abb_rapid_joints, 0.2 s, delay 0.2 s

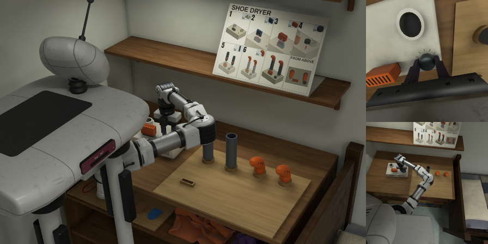R joints 39 94 -92 98 93 -89 57, 758 90 910, 1 -2 -100, 4 -100 2, 37. Torso joints 640. Base. Camera -778 -937 2064, 73 46 -51, 51 -86 -3
MoveAbsJ [38.6,94.0,-91.6,98.1,92.7,-88.7,57.0], vmax, fine, tool0;
g_MoveTo 36.6;
Set_torso [640.2];
Set_base [0.0,0.0,0.0];

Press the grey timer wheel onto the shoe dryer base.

MoveAbsJ [38.8,93.0,-92.2,98.2,91.8,-88.0,57.5], vmax, fine, tool0;
g_MoveTo 0.0;
